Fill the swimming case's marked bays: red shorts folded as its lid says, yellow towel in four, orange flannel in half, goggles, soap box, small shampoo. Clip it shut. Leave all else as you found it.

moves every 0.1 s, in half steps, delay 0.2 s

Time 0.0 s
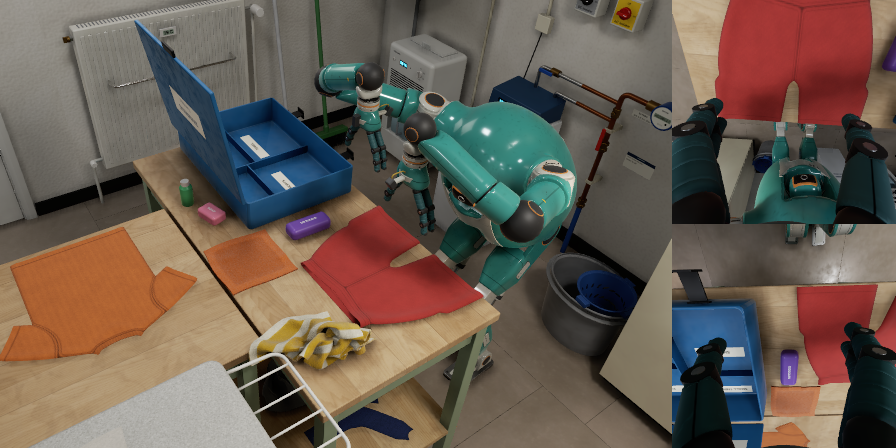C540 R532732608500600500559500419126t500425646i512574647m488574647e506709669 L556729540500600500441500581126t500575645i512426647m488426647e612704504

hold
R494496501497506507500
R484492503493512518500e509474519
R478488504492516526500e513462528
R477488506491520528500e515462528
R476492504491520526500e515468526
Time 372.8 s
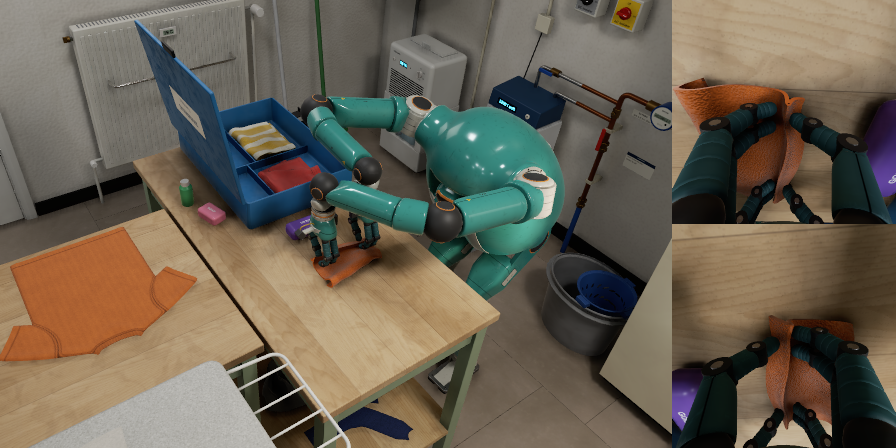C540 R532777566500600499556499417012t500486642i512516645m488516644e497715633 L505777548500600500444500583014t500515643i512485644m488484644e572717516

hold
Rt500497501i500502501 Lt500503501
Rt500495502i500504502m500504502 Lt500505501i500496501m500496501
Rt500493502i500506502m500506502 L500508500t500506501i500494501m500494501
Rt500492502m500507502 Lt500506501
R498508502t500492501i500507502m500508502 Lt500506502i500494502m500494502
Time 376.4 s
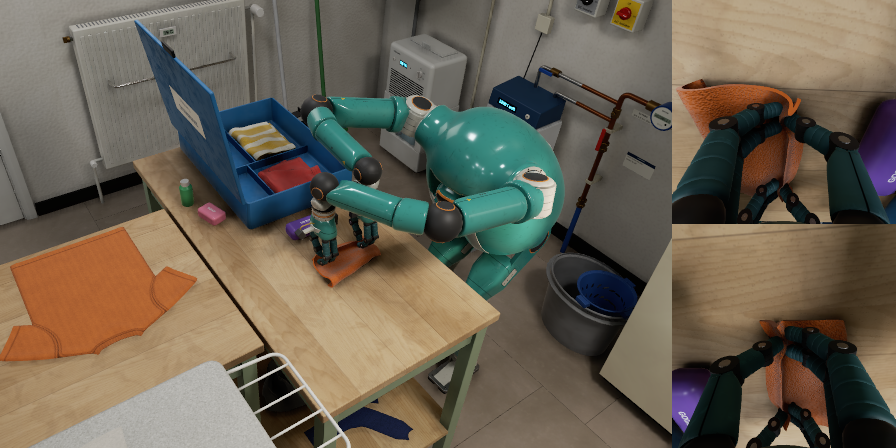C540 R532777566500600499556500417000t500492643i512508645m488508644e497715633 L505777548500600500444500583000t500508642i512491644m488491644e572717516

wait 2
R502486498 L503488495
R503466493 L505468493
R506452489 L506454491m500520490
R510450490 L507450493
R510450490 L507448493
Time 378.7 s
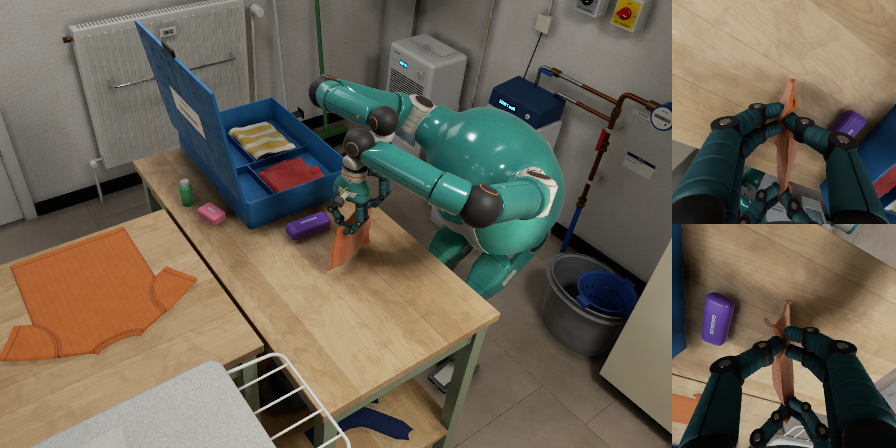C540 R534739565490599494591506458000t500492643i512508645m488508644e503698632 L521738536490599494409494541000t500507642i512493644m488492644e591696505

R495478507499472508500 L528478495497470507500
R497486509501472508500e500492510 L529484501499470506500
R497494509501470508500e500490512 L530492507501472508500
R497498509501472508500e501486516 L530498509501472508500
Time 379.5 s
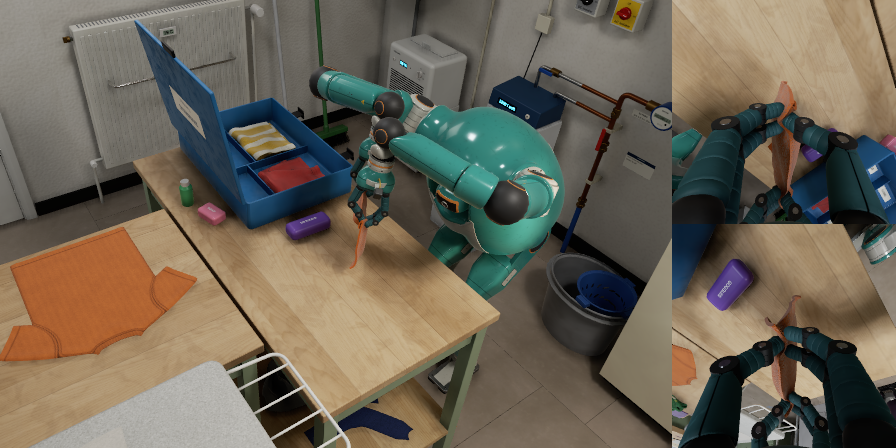C540 R532734569483598488598517497000t500492643i512508645m488507644e503693638 L532734537483598487402483503000t500506642i512493644m488493644e602690501

R496498509502472510500 L526498508503472508500
R495502507503472508500 L524500510503472508500
R497506507505474507500 L525504514503472508500
R497506505505474507500 L523506516503474508500
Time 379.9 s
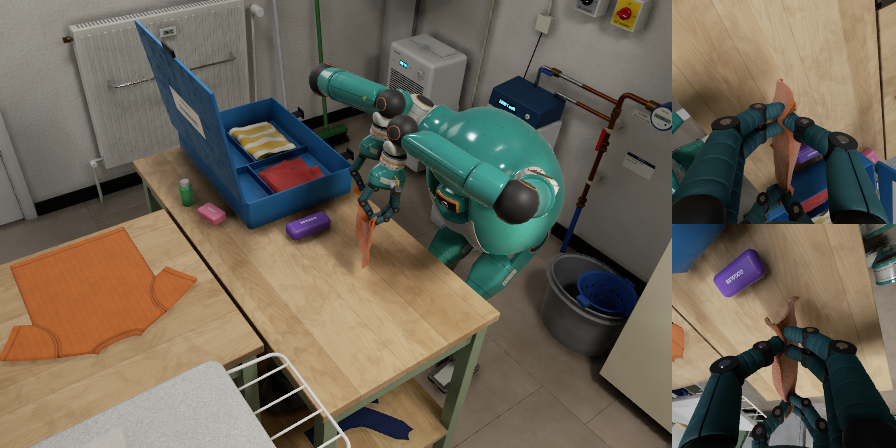C540 R531733570479597485596524518000t500492643i512508645m488507644e503694639 L537733539479597485404477482000t500506642i512493644m488493644e606688499

R497504505503474508500 L524504518503474508500
R495504507503474506500 L524504518505474507500
R495504507503474506500 L526504518505476505500
R497506507503476508500t500525484 L526504518505476505500
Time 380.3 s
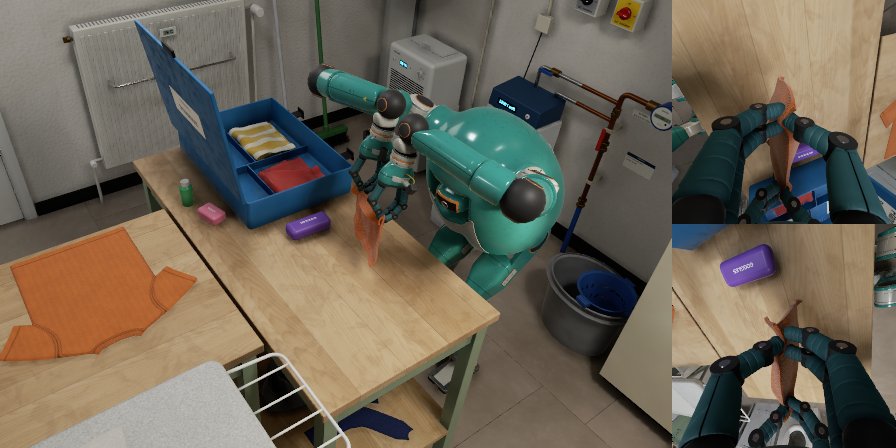C540 R530734572477596484588528539000t500492643i512508645m488507644e502695641 L543734543477596483413472461000t500506642i512494644m488493644e608686499

R497506507505476507500 L523504516503476506500
L514504510503484504500
R498500502500496502500
R500500500
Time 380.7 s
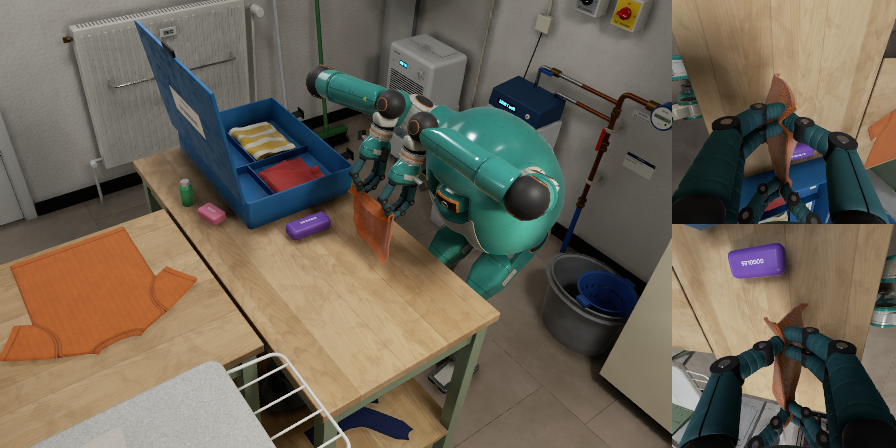C540 R530735573476595483580530553000t500492643i512507645m488507644e501696642 L548735546476595482421469448000t500506642i512494644m488493644e609685500

hold
hold
hold
hold
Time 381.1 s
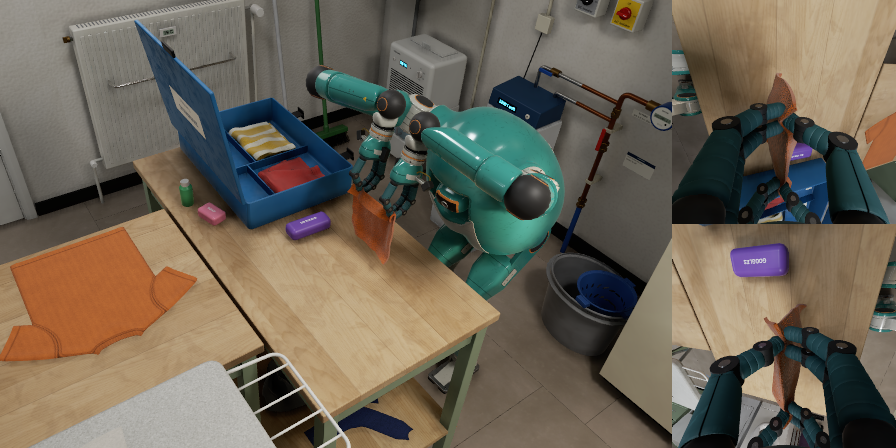C540 R530735573475595482579531553000t500492643i512507645m488507644e501696642 L548735546476595482421470447000t500506642i512494644m488493644e609685499

hold
hold
hold
hold
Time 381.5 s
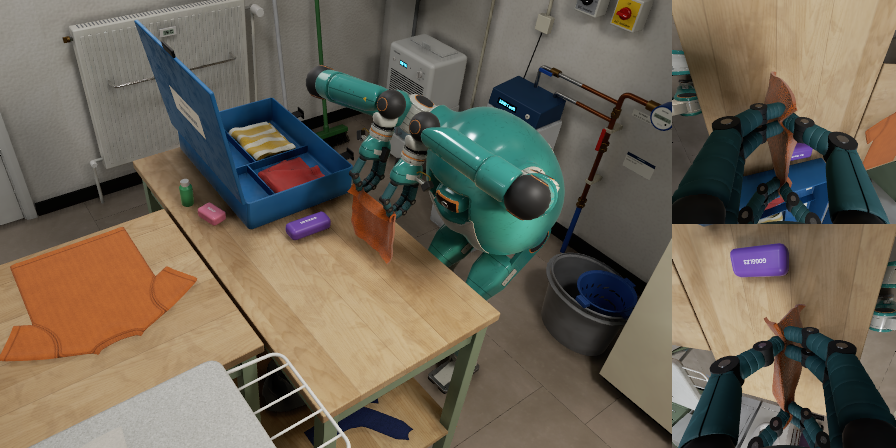C540 R530735573475595482579531553000t500492643i512507645m488507644e501696642 L548735546476595482421470447000t500506642i512494644m488493644e609685499

hold
hold
hold
hold
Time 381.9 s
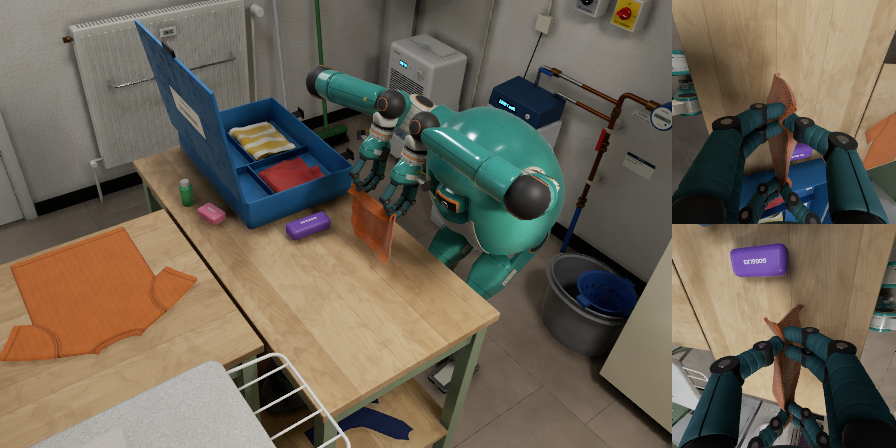C540 R530735573475595482579531553000t500492643i512507645m488507644e501696642 L548735546476595482421470447000t500506642i512494644m488493644e609685499

hold
hold
hold
hold
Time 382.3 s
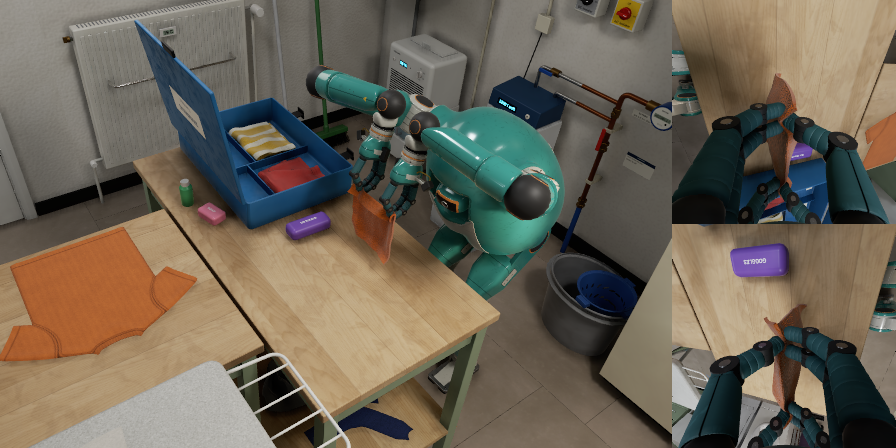C540 R530735573475595482579531553000t500492643i512507645m488507644e501696642 L548735546476595482421470447000t500506642i512494644m488493644e609685499

hold
hold
hold
hold
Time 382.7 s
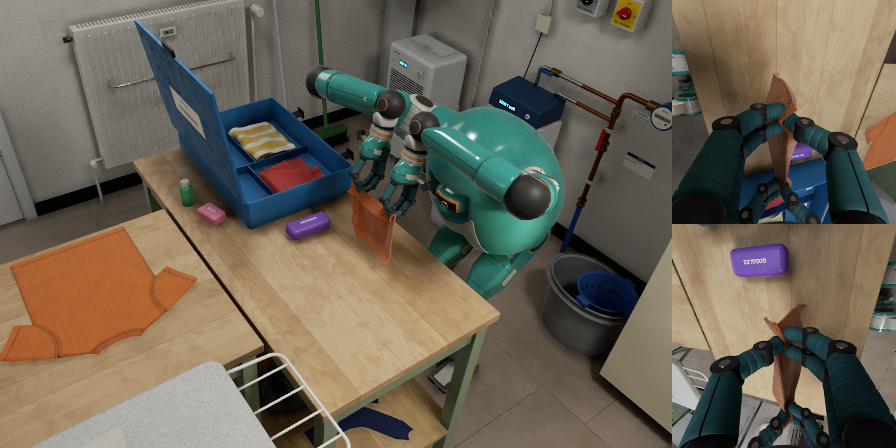C540 R530735573475595482579531553000t500492643i512507645m488507644e501696642 L548735546476595482421470447000t500506642i512494644m488493644e609685499

hold
hold
R493510495e500500502 L495510495
R486518488 L488520492
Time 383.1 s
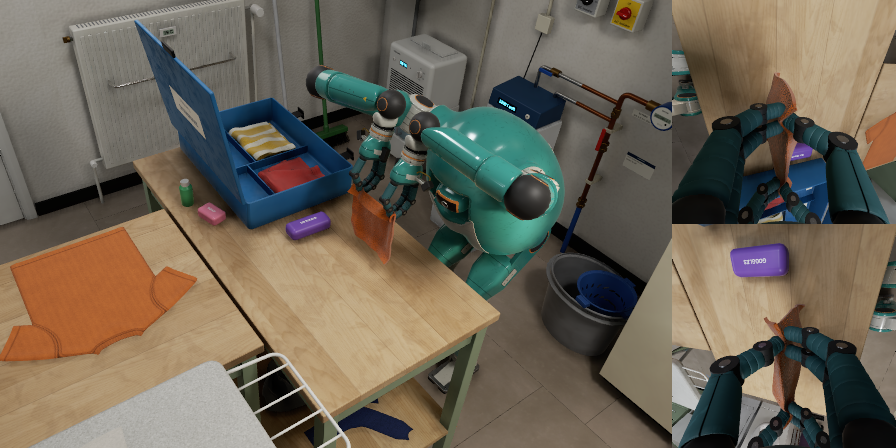C540 R530735573475595482579531553000t500492643i512507645m488507644e501696642 L548735546476595482421470447000t500506642i512494644m488493644e609685499

R481522487 L486526488
R481524487 L484524489e497506496
R484524489 L484524489
R486522490 L484522489
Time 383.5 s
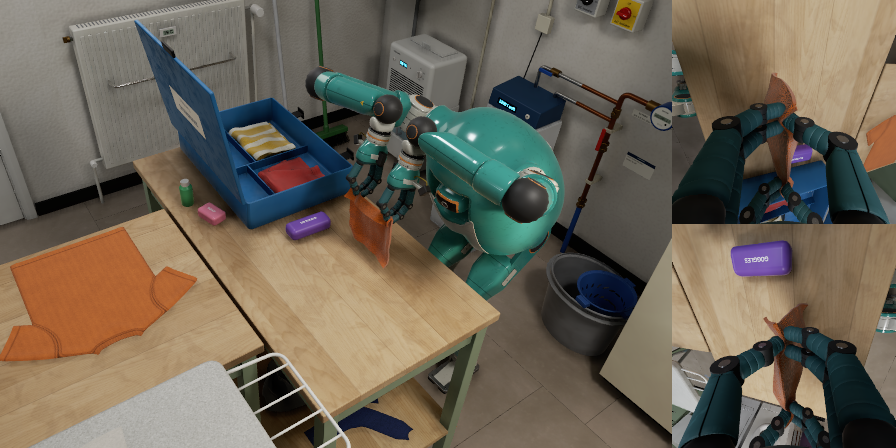C540 R527739571475595482579531553000t500492643i512507645m488507644e500698641 L545739544476595482421470447000t500506642i512494644m488493644e608687499

R481520487 L481522485
R477520484 L478520482
R474520482 L476520482
R476520480 L476518482
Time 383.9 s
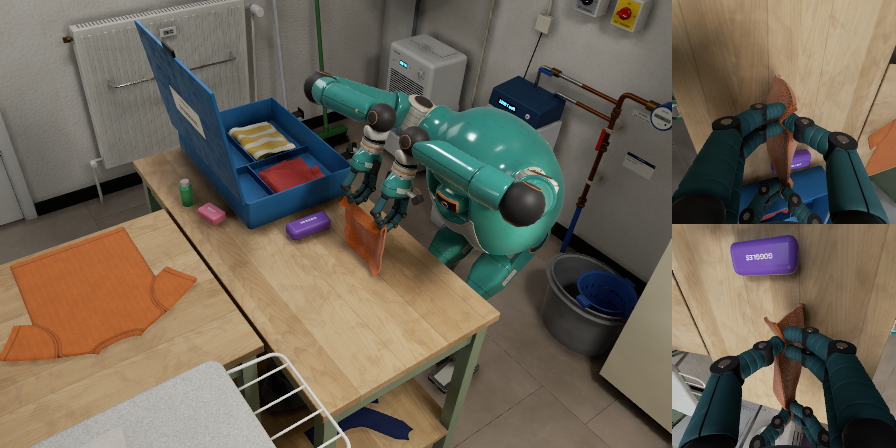C540 R522744567475595483579530553000t500492643i512507645m488507644e499702641 L541745541476595482421470447000t500506642i512494644m488493644e607690498

R476520480 L474516482
R476520482 L476516480
R479518486 L478518482
R481518487 L481520485498500502500
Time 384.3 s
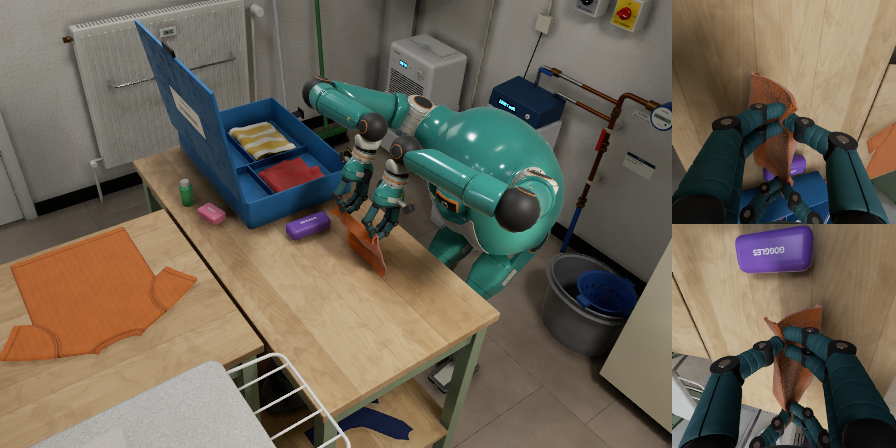C540 R518748564475595483579530553000t500492643i512507645m488507644e498705639 L536748538476595482421470447000t500506642i512494644m488493644e604693497

R481520487498498502500 L481520485
R479520487 L481520485498500502500
R479520487498500502500 L481520485
R479518486 L483520485498500502500
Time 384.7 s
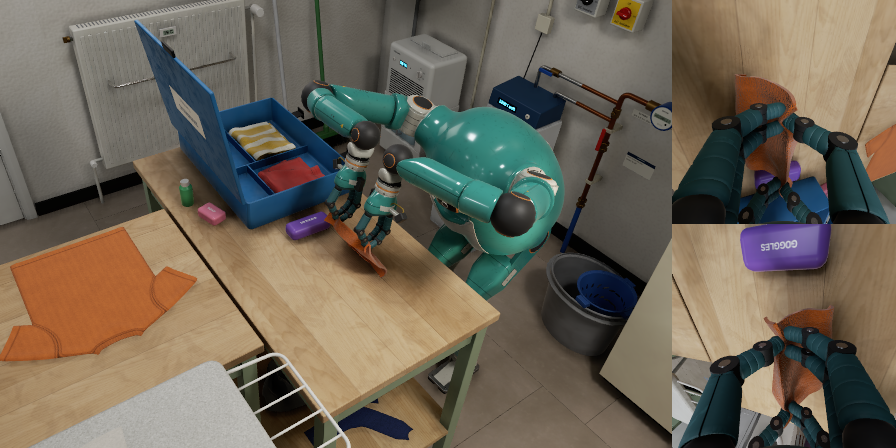C540 R513753560474595482579531553000t500492643i512507645m488507644e497708638 L531753534475595481421469447000t500506642i512494644m488493644e603695497

R481518487 L483520485
R482520489498500502500e500504498 L481520487
R482522489 L481520487498500502500
R481522487498500502500 L481518485e494504501
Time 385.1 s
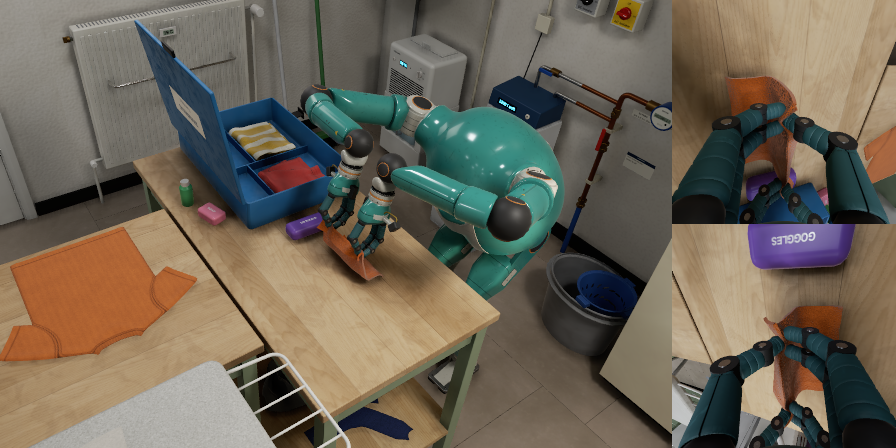C540 R509757557473595481578533553000t500492643i512507645m488507644e497710638 L527757531474595481421468447000t500506642i512494644m488493644e601698496

R481524485 L481520487
R481524485498500502500 L481520487498500502500
R481524487 L481524487
R481524487 L481524485498500502500
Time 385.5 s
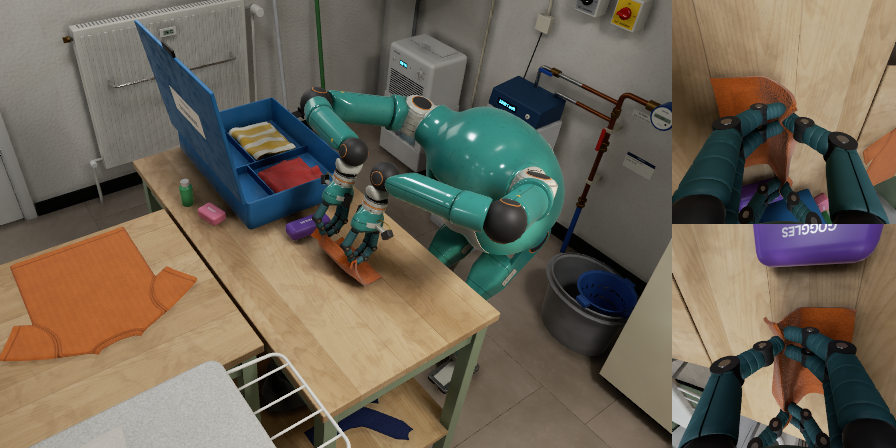C540 R505761555472594481578534553000t500492643i512507645m488507644e497712636 L523761529473594480422467448000t500506642i512494644m488493644e599700497

R481524487498500502500 L481526485
R479524487 L481528487
R480524489 L483528487498500502500
R482524491498500502500 L483526485
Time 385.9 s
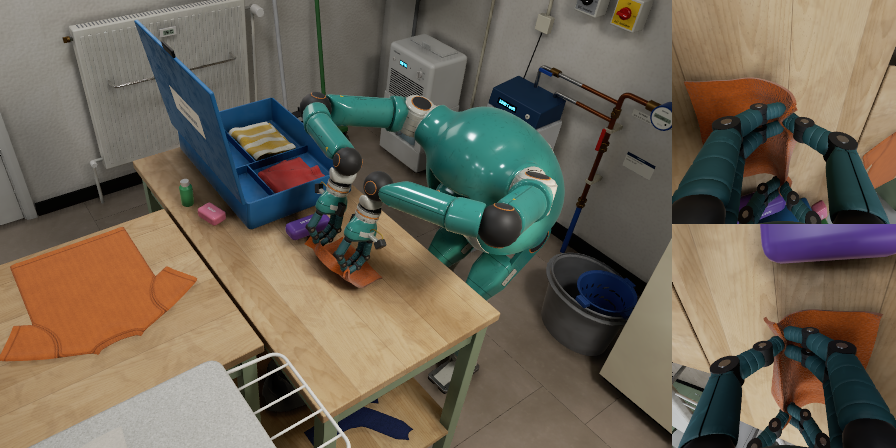C540 R501766552471594480578535552000t500492643i512507645m488507644e497715635 L519766526472594479422465448000t500506642i512494644m488493644e597703497

R482524489 L483522485
R482522489 L485520484500498502500
R486514492 L492514491
L499506496498500502500
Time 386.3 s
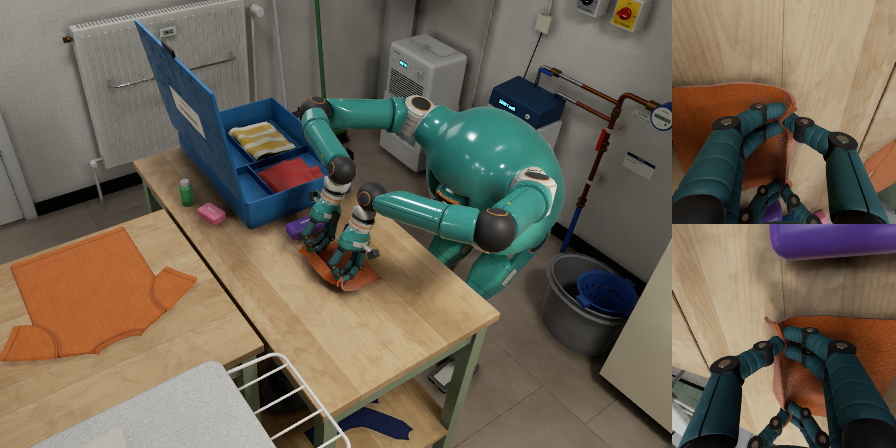C540 R497772549470593479577536552000t500492643i512507645m488507644e496719634 L515772522471593478423464448000t500506642i512494644m488493644e595707496

hold
hold
R500498502t500523486i500481491m500482491 Lt500478487i500517492m500518491
R502496502t500521488i500484492m500484492 Lt500481489i500514493m500516492
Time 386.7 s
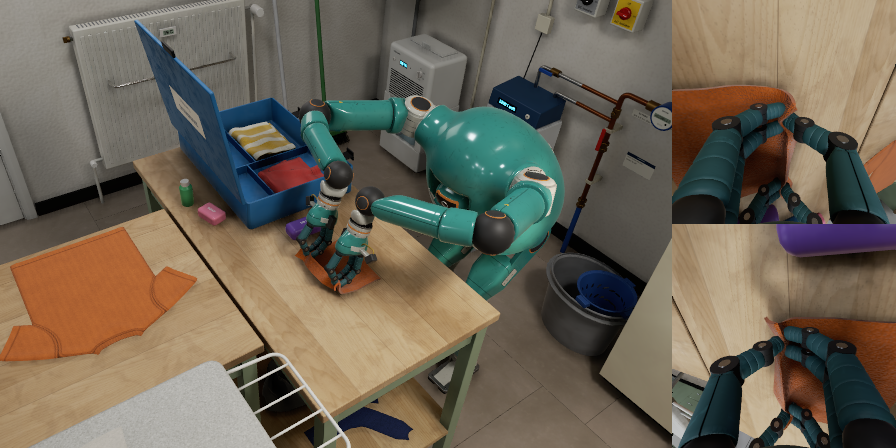C540 R496773549470593479577536552000t500492643i512507645m488507644e496719634 L515773522470593478423463448000t500506642i512494644m488493644e595707496

R502494502498500500500t500515492i500489495m500490495 L502498500502500498500t500487493i500509496m500511495
R502494502t500501499i500500499m500501500 L500498500t500500499i500498500m500499500
R500494502500500498500t500490502i500509502m500509502 Lt500511503i500489502m500491502
R500494500 L498500500502498500500t500511503i500490502m500491502
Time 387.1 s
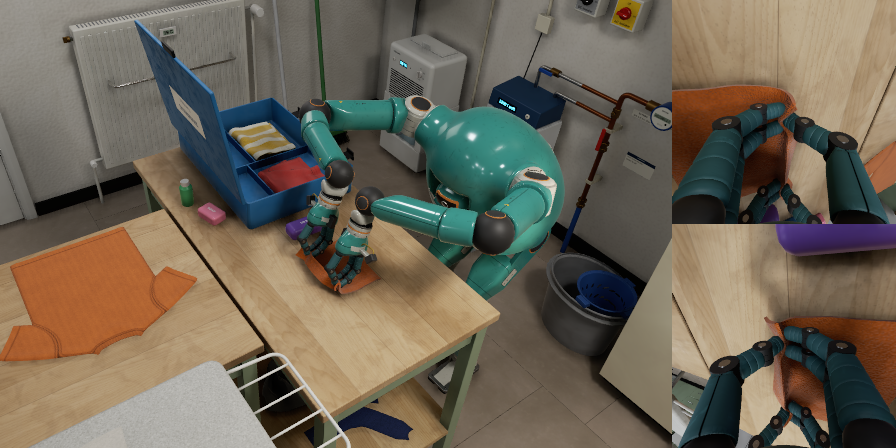C540 R496772549470593478577537552000t500491643i512508645m488509645e496719634 L515772522471593478423464448000t500507642i512493644m488492645e595707496

R502494498502500498500t500483503i500515502m500514502 L498498500502500498500t500518503i500485502m500485502
R502494498502500498500t500494501i500506501m500506501 L498496500503500495500t500507501i500494501m500494501
R500494500502500498500t500490500i500511500m500511500 L500492500t500510500i500490500m500489500
R500492500503500495500t500498500i500503500m500504500 L500490500503500495500t500503500i500496500m500496500
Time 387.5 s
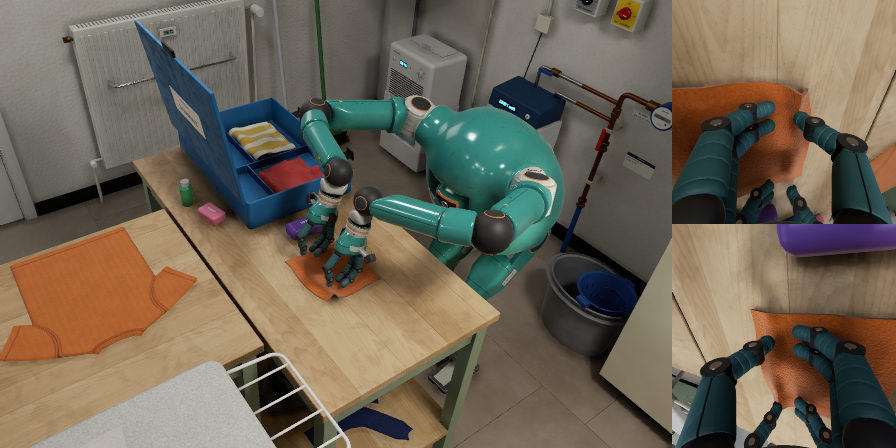C540 R497771548472594479578535552026t500477646i512521647m488521647e496718634 L514772522473594480422466447027t500523646i512479647m488479647e595707497

R500488502505500493500t500490500i500510500m500510500 L502486502505500493500t500509500i500490500m500490500
R502482502506500491500t500497500i500504500m500503500 L503482504507500493500t500503500i500496500m500496500
R505478503506500491500t500490500i500511500m500510500 L503478504506500491500t500510500i500489500m500489500
R509478504506500491500t500492500m500508500 L505478503506500491500i500492500
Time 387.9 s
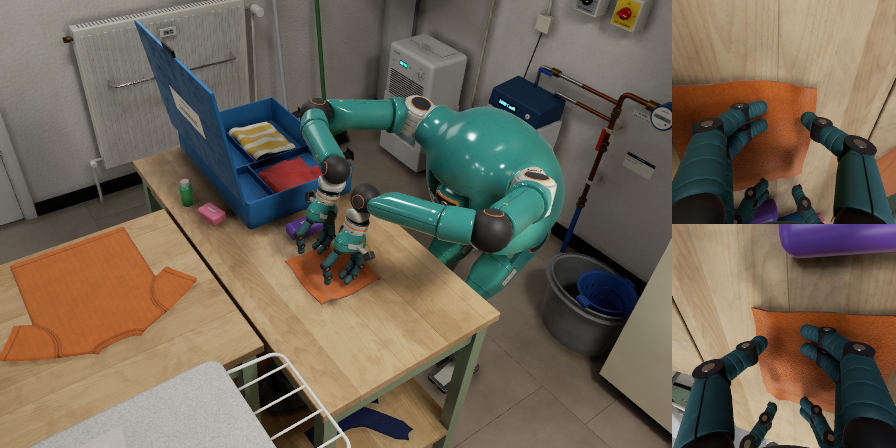C540 R497768549477596483580529553042t500470646i512529647m488529647e497717633 L515769522478596484421472446043t500530646i512471647m488471647e594706497

R519480513510500488500m500507500 L512480512510500488500
R528484519513500483500 L524484520511500484500
R532486521513500483500 L531486525513500481500e497488507
R532486521513500481500 L533488526513500481500
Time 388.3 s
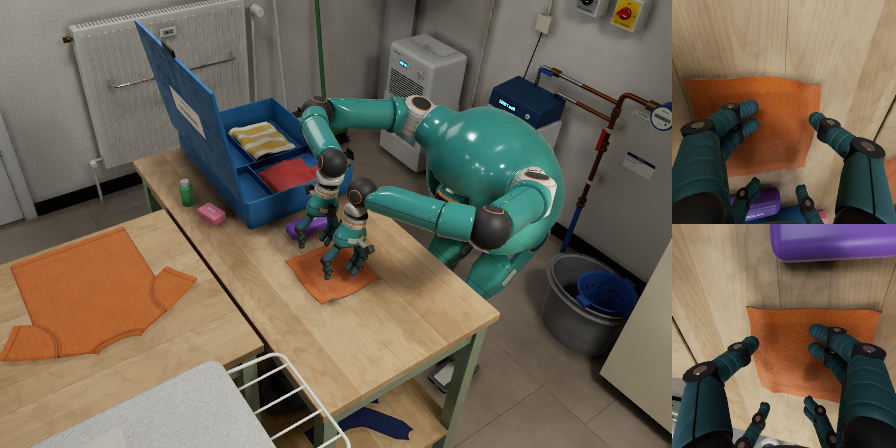C540 R502764552487599490582516555057t500462646i512536647m488536647e498715631 L519765526488599491418484444057t500538646i512464647m488463647e594705498

R532486521513500481500 L531488527513500483500
R530488517511500484500e505488493 L529486525511500484500
R518492509508500490500e504490497 L519490515508500488500
L507496507
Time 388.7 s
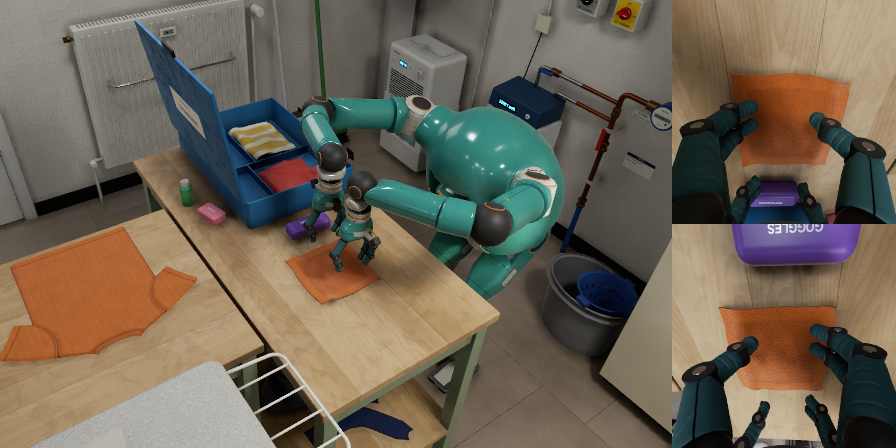C540 R509761556499600499583502556057t500462646i512536647m488537647e498714630 L526762531500600499417499444058t500538646i512463647m488463647e593703499

R500500500
hold
L498502498
R495508497 L493510495
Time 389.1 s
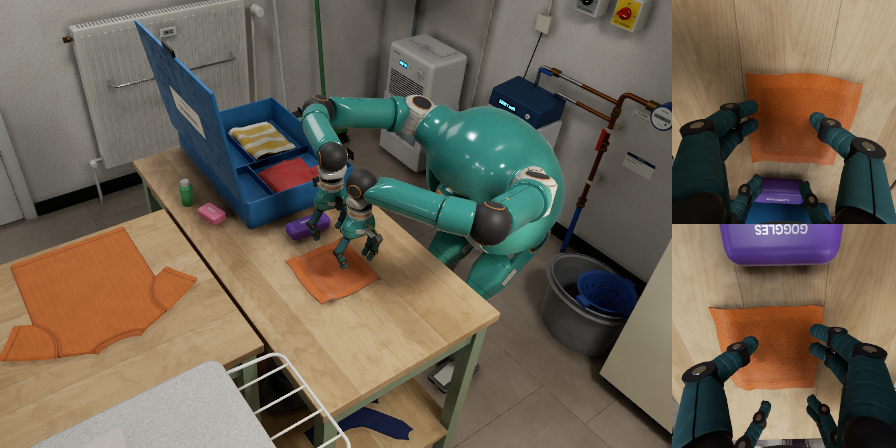C540 R509761556500600500583500556057t500462646i512536647m488537647e499713630 L526762531501600500417501444058t500538646i512463647m488463647e593703499

R493518493 L490518492
R490524490500502500500 L488522490
R490522488 L488524488500502500500
R490524490 L490524488
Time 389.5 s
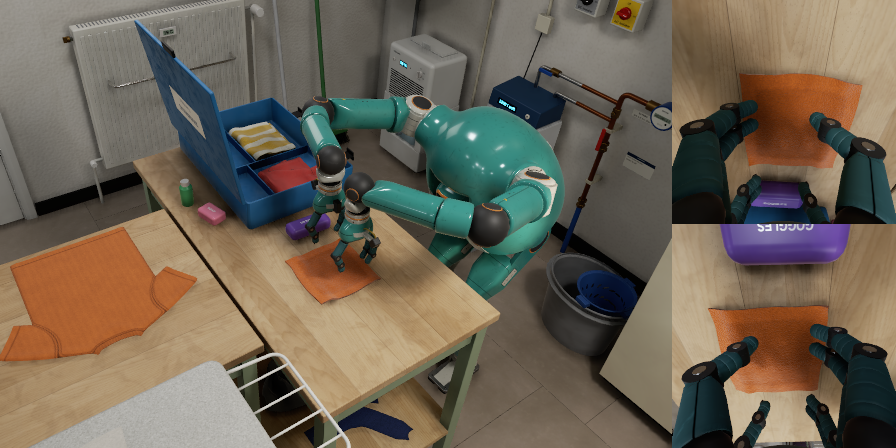C540 R507764555500600500583501555057t500462646i512536647m488537647e499715629 L524765530501600500417501444058t500538646i512463647m488463647e592705499

R490524490 L490522488m500501500
R490524490 L490522488
R490520488500502500500 L490522488500502500500
R495514493 L493514493
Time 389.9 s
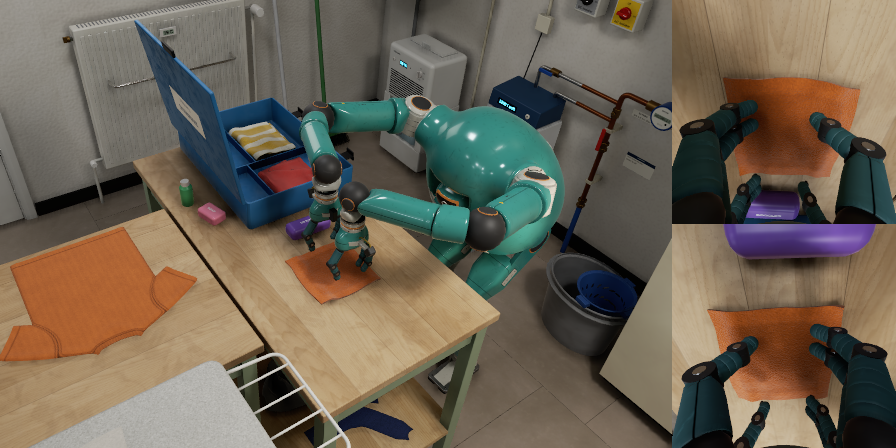C540 R505770553500600500584500555057t500462646i512536647m488537647e499718627 L522771527501600500417501445057t500538646i512463647m488463647e591708499

hold
R498500500 L500500500
hold
R500500500
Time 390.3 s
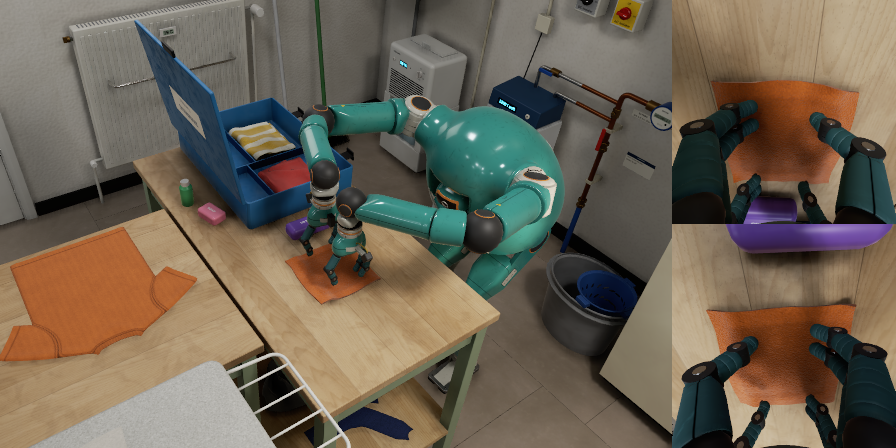C540 R504771552500600500584500555057t500462646i512536647m488537647e499719626 L521772527501600500416501445057t500538646i512463647m488464647e590709499

L500502500
R500508498 L500508500
R497518496 L498516498
R496522499500498500500 L498520498500498500500
R496518501 L498518498
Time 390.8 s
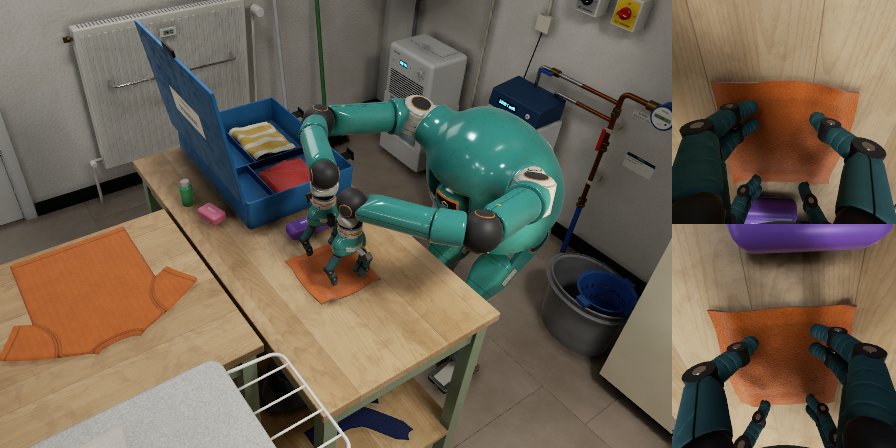C540 R504772552500600500584500555057t500462646i512536647m488537647e499720626 L521773526501600500416501445057t500538646i512463647m488464647e590710499

R498510500 L500510500
R500504500
hold
hold
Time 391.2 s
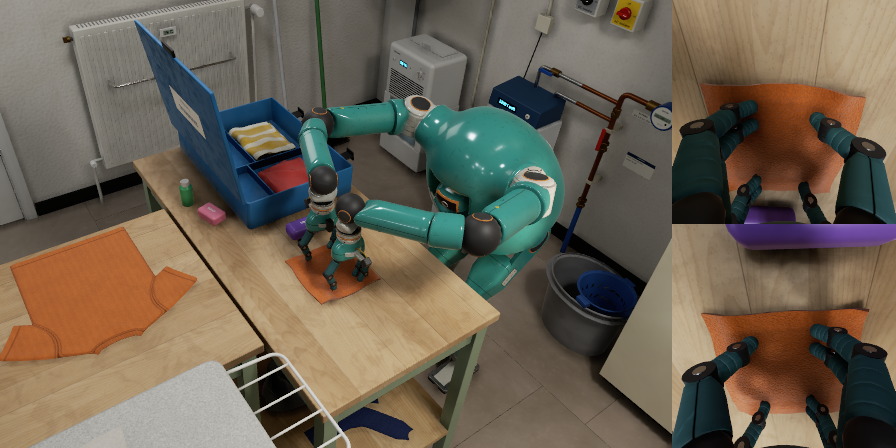C540 R504775552500600500583500555057t500462646i512536647m488537647e499721626 L521776526501600500417501445057t500538646i512463647m488464647e590711499

R500502500
R500506500 L500504500
R500508500 L500508498
R500508500 L500510500
R500508500 L500510500
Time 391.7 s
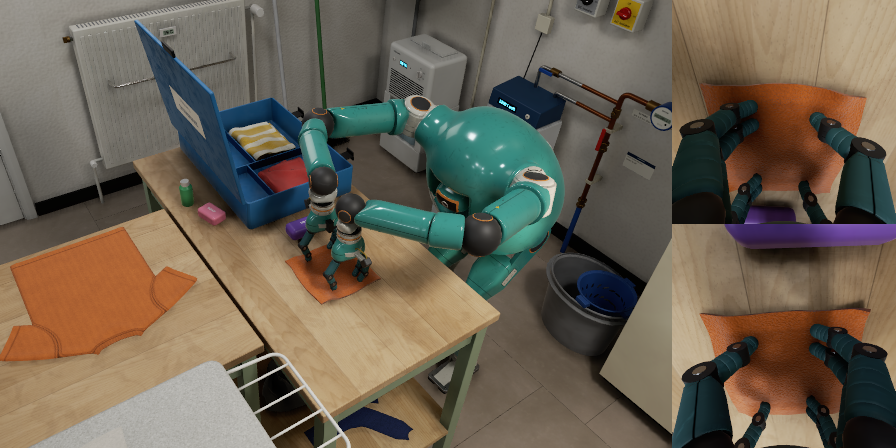C540 R504776552500600500583500555057t500462646i512536647m488537647e499722626 L521776526501600500417501444057t500538646i512463647m488464647e590711499

R500510500
Rt500501500 Li500501500
Lt500499500
hold
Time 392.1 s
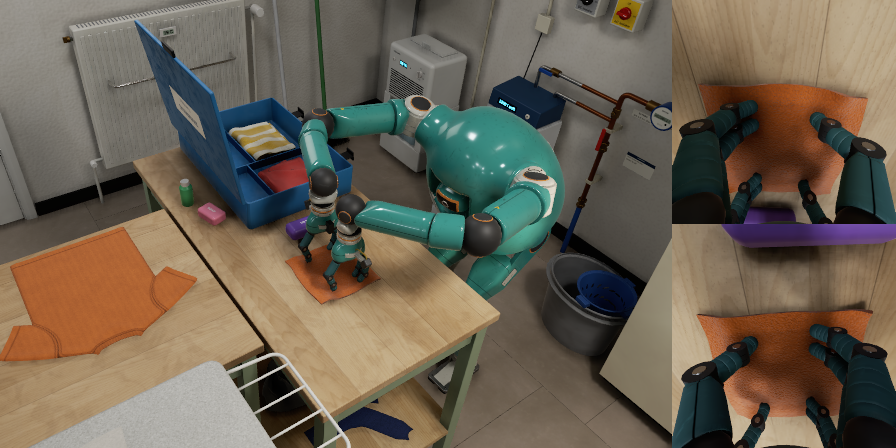C540 R504777552500600500583500555057t500462646i512536646m488536647e499722626 L521777526501600500417501444057t500538646i512464647m488464646e590711499

Li500500501
Ri500501500 Lm500499500
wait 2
Rt500503499i500498500m500498500 Lt500497500i500503500m500502500
Rt500509498i500493499m500493499 Lt500491498i500507499m500507499
Rt500514497i500489498m500489498 Lt500485497i500511498m500511498
Rt500513498i500489499m500489499 Lt500486497i500511498m500511498
Rt500510498i500490499m500490499 Li500510499m500509499
R498506498t500505500i500494500m500494500 L500508498t500496500i500506500m500505500
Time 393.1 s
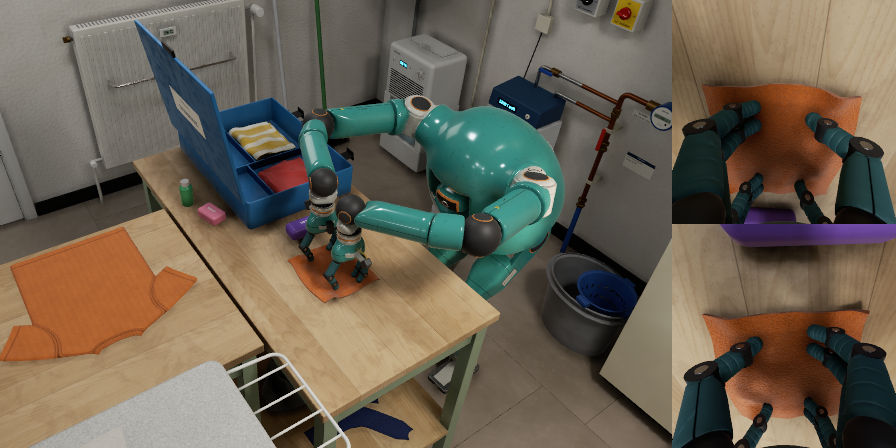C540 R504777552500600500583500555036t500474643i512528645m488528645e499723626 L521777526501600500417501444036t500525643i512472645m488472645e590712499

R498508498t500501501i500497501 Lt500500501i500503501m500503501
Rt500499502m500499501 L500508498t500501502
Lt500502501i500500501m500500501
Rt500498501 Lt500502501m500500501
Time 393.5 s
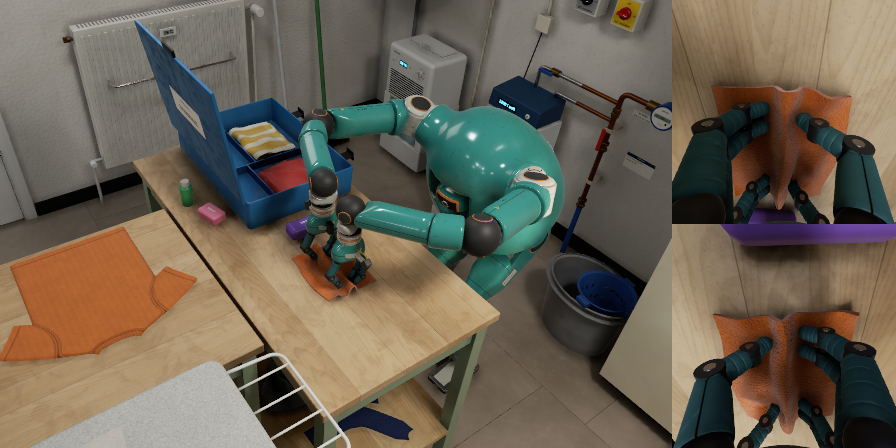C540 R504777552500600500583500555027t500478644i512523645m488523645e499723626 L521777526501600500417501445029t500522644i512477645m488477645e590712499

Rt500497501i500501501m500501501 Li500499501m500499501
Rt500494501i500503501m500503501 Lt500505501i500497501m500497501
Rt500492501i500506501m500506501 Lt500508501i500494501m500494501
Rt500492501i500507501m500507501 Lt500508501i500493501m500493501
Rt500492501i500508501m500508501 Lt500508501i500493501m500493501
Ri500508501m500508501 Lt500506502i500493502m500493502
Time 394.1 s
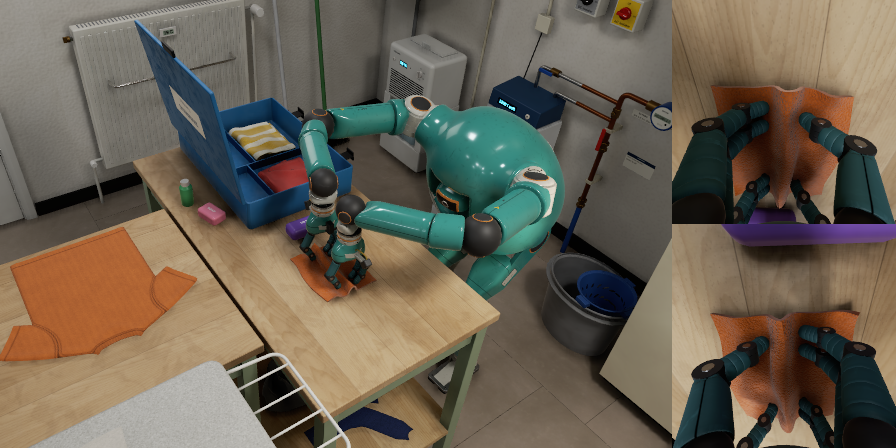C540 R504777551500600500583501555035t500473645i512525645m488525645e499723626 L521777526500600500417500444036t500527644i512475645m488474645e590712499

Rt500495501i500508501m500507501 Lt500505502i500493502m500493502
R500508500500500500500t500496501i500507502m500507502 Li500493502
Rt500502500i500500501m500500501 Lt500499500i500500501m500500501
Rt500510498i500493499m500493499 L500510500t500493498i500505499m500505499
